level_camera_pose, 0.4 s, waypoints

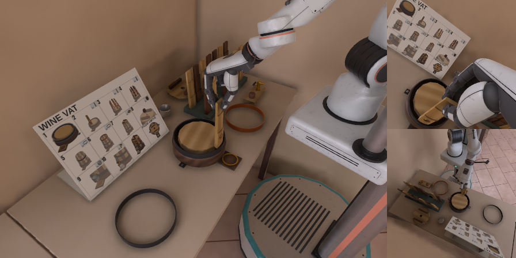R 84 519 684, -1 100 -5, -81 2 58, 5, tips 21 51 176, 34 77 178, 9 78 177, -14 61 79, -31 59 72. Camera 1533, 0 68 73, 100 0 0
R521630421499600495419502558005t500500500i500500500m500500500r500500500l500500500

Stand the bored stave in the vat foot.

R521632421499600496419502559000t504534486i495481492m499485492l501500500
